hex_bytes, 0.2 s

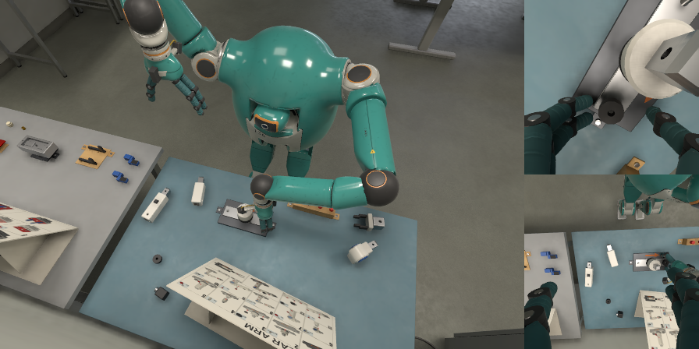R -238 540 561, 0 100 0, 96 0 -28, 126, tips 0 -75 146, 12 74 147, -12 74 147. L -8 931 387, 0 100 0, -21 0 98, 63, tips 0 50 146, 12 -30 146, -12 -30 146. Base. Camera 967, -1 85 52, 100 1 0

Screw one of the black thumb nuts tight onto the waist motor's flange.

8008008008008008000008008008008008008008008008008008008008058054999FF8007837FB8008177FF8008177FF800800800
